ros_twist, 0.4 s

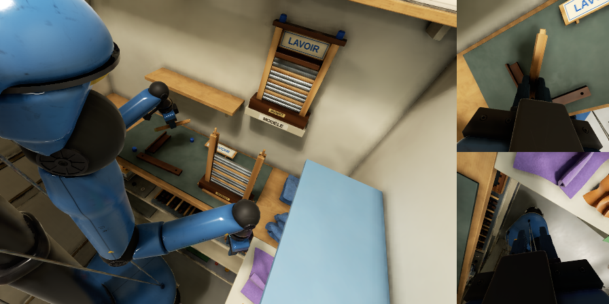R 320 -385 981, 0 0 -100, -58 -82 0, 26. L 514 193 1041, 32 12 -94, -29 -93 -22, 16. Base. Camera 39 -481 1696, 59 40 -70, 67 -73 15

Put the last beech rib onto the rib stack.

right_twist: {linear: {x: 0.000, y: 0.000, z: 0.000}, angular: {x: 0.00, y: 0.00, z: 0.00}}
right_gripper: {position: 0.026}
left_twist: {linear: {x: 0.028, y: -0.216, z: 0.123}, angular: {x: -0.05, y: -0.05, z: -0.71}}
left_gripper: {position: 0.000}
cmd_vel: {linear: {x: 0.000, y: 0.000}, angular: {z: 0.000}}
